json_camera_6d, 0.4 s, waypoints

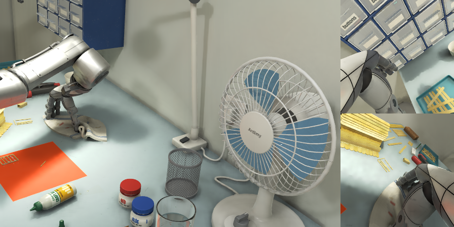R -324 24 1240, -11 88 45, -78 -36 52, 99, tips 9 -7 133, 25 109 136, 6 109 135, -12 109 131. L -603 -411 1489, -10 89 44, -79 20 -58, 104, tips 9 10 133, 25 -112 135, 7 -113 135, -11 -113 131. Camera 618, 9 -89 -44
{"right": {"position": [-0.324, 0.024, 1.240], "rotation": [-0.620, 0.295, -0.727, -0.777, -0.361, 0.516], "gripper": 0.099, "thumb": [0.009, -0.007, 0.133], "index": [0.025, 0.109, 0.136], "middle": [0.006, 0.109, 0.135], "ring": [-0.012, 0.109, 0.131]}, "left": {"position": [-0.603, -0.411, 1.489], "rotation": [0.607, 0.404, -0.684, -0.789, 0.201, -0.581], "gripper": 0.104, "thumb": [0.009, 0.010, 0.133], "index": [0.025, -0.112, 0.135], "middle": [0.007, -0.113, 0.135], "ring": [-0.011, -0.113, 0.131]}}

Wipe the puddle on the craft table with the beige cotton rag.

{"right": {"position": [-0.339, 0.014, 1.258], "rotation": [-0.620, 0.295, -0.727, -0.777, -0.363, 0.515], "gripper": 0.099, "thumb": [0.009, -0.006, 0.134], "index": [0.025, 0.109, 0.136], "middle": [0.006, 0.109, 0.135], "ring": [-0.011, 0.109, 0.131]}, "left": {"position": [-0.603, -0.411, 1.489], "rotation": [0.607, 0.404, -0.684, -0.789, 0.202, -0.580], "gripper": 0.104, "thumb": [0.009, 0.010, 0.133], "index": [0.025, -0.112, 0.135], "middle": [0.007, -0.113, 0.135], "ring": [-0.011, -0.113, 0.131]}}
